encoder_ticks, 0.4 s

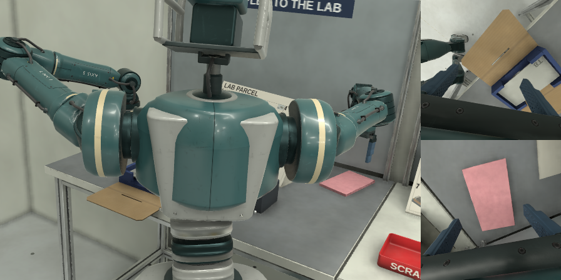R joints 97 48 -112 39 -74 83 -140, 559 -518 117, -1 0 -100, 77 64 -1, 110. L joints 126 52 -125 123 -74 74 -32, 372 212 168, 0 0 -100, 100 -9 0, 110. Torso joints 423. Base. Camera -859 53 665, 94 -6 -34, -4 -100 6
3151,2591,769,2496,1211,2997,456,110,3487,2635,628,3451,1208,2894,1682,110,423,0,0,2048

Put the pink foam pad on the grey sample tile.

3108,2572,777,2450,1219,2967,432,110,3486,2635,628,3451,1208,2894,1682,110,423,0,0,2048
